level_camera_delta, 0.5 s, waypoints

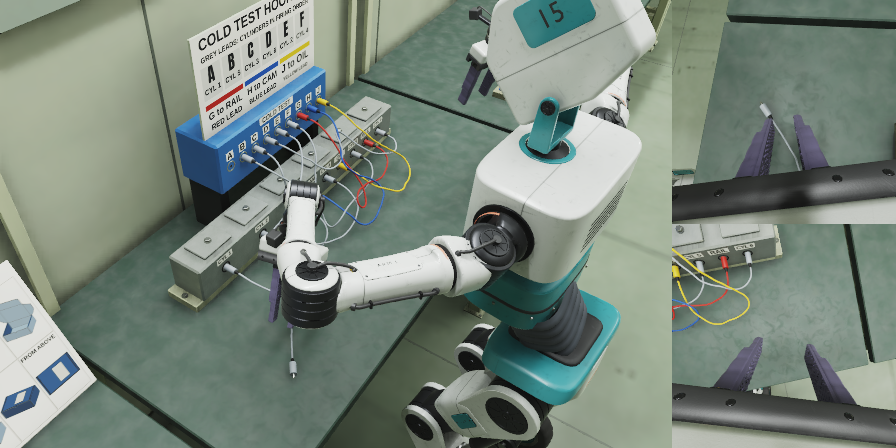R 369 843 1411, -15 97 20, 81 0 59, 64. L -93 1002 800, -15 90 -41, -94 0 35, 30. Base. Camera 1103, 1 68 73, 100 -1 0

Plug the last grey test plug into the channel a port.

R500500500500500500501 L511517486499457500505 B500500500
